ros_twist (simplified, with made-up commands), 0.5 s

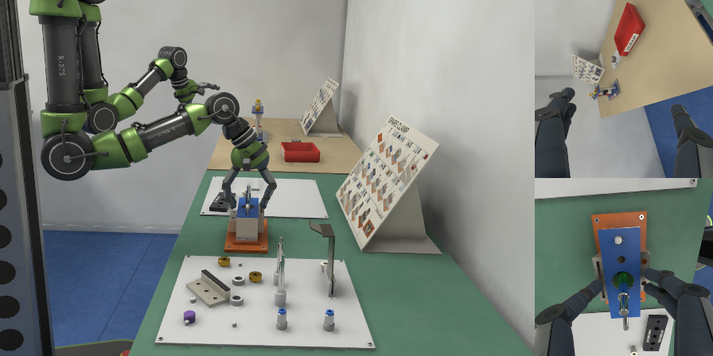R 459 -210 891, -2 1 -100, -97 24 2, 56, tips 0 -38 145, 12 35 146, -12 35 147. L 468 491 1026, 71 50 -50, -41 -28 -87, 126, tips 0 75 145, 12 -74 147, -12 -74 147. Base. Camera 188 -1301 1282, 27 92 -28, 96 -27 4

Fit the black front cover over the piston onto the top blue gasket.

right_twist: {linear: {x: 0.001, y: 0.000, z: 0.036}, angular: {x: -0.01, y: -0.01, z: 0.00}}
right_gripper: {position: 0.059}
right_thumb: {thumb_x: 0.000, thumb_y: 0.000, thumb_z: 0.002}
right_index: {index_x: 0.000, index_y: 0.000, index_z: 0.000}
right_middle: {middle_x: 0.000, middle_y: 0.000, middle_z: 0.000}
left_twist: {linear: {x: 0.000, y: 0.000, z: 0.000}, angular: {x: 0.00, y: 0.00, z: 0.00}}
left_gripper: {position: 0.126}
left_thumb: {thumb_x: 0.000, thumb_y: 0.000, thumb_z: 0.000}
left_index: {index_x: 0.000, index_y: 0.000, index_z: 0.000}
left_middle: {middle_x: 0.000, middle_y: 0.000, middle_z: 0.000}
cmd_vel: {linear: {x: 0.000, y: 0.000}, angular: {z: 0.000}}
